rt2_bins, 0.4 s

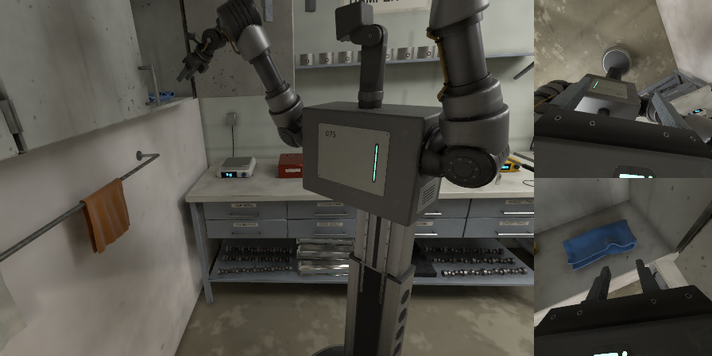R 244 -709 1597, 35 -71 -61, -86 -50 9, 45. L 313 -37 1718, 0 0 -100, 0 -100 0, 110. Camera 764 424 1611, -59 -73 -36, -76 64 -6

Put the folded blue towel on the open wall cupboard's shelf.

0 139 85 122 151 171 132 179 128 128 128 128 128 128 0
